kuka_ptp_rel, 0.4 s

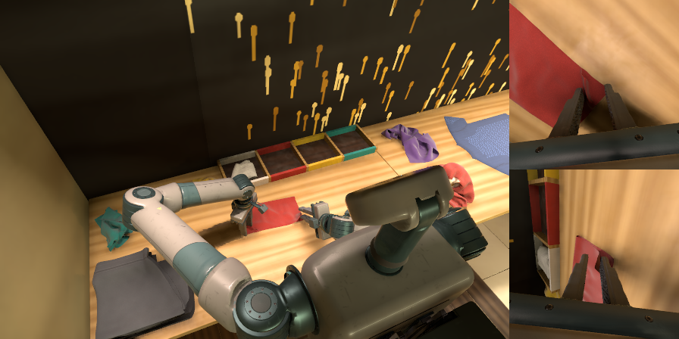R joints 21 34 -64 138 -12 -92 160, 500 -123 42, 77 7 -64, -64 6 -77, 22. L joints 85 29 -112 108 78 -66 -55, 533 108 18, 0 -4 -100, -68 73 -3, 38. Torso joints 735. Base. Camera -118 326 1097, 63 -25 -73, -37 -93 -1

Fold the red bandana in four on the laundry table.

R: PTP_REL {A1 -0.34, A2 -2.09, A3 5.88, A4 2.68, A5 6.57, A6 -4.84, A7 -9.07}
L: PTP_REL {A1 1.74, A2 0.26, A3 0.79, A4 0.96, A5 1.74, A6 -1.67, A7 2.55}
